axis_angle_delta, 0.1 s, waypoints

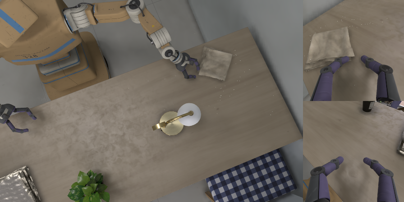R 486 -141 836, 56 44 -70, 62 -79 0, 50, tips 0 -33 146, 0 33 146. L 529 730 785, 48 57 -67, 68 -72 -11, 29, tips 0 27 146, 0 -19 147. Camera 772 382 1937, -16 6 -99, 37 93 0

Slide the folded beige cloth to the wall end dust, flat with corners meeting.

right position: 0.0 -0.1 0.0; rotation: 0.29 -0.73 0.62 0.4; gripper: 4.9; thumb: 0.0 0.0 0.0; index: 0.0 0.0 0.0
left position: 0.5 0.5 -0.1; rotation: 0.70 0.70 -0.14 3.2; gripper: 1.6; thumb: 0.0 -0.8 0.0; index: 0.0 0.9 -0.2
